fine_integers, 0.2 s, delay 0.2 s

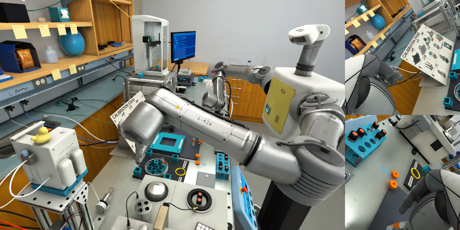R 448 -159 91, 19 -3 -98, 23 97 2, 15, tips 15 29 134, 17 73 136, 7 47 80, -11 44 72. L 725 335 351, 13 -23 -96, -50 83 -26, 104, tips 9 10 133, 25 -112 135, 6 -113 135, -11 -113 131. Base. Camera 577 830 731, 4 -89 -46, -100 -6 3
44757,-15897,9062,3367,29277,-105,1466,1500,2903,13432,1657,7286,13575,709,4693,8030,-1076,4373,7152,72535,33465,35149,-8115,29399,-3967,10370,876,1000,13306,2486,-11241,13486,645,-11266,13529,-1137,-11323,13130,0,0,0

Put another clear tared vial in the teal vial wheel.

38806,-23565,6471,2645,28672,-296,1524,1512,2888,13435,1618,7261,13568,704,4703,8050,-1075,4370,7121,72519,33415,35164,-8117,29397,-3948,10370,877,990,13309,2492,-11246,13485,644,-11255,13531,-1140,-11325,13128,-1,-15,3
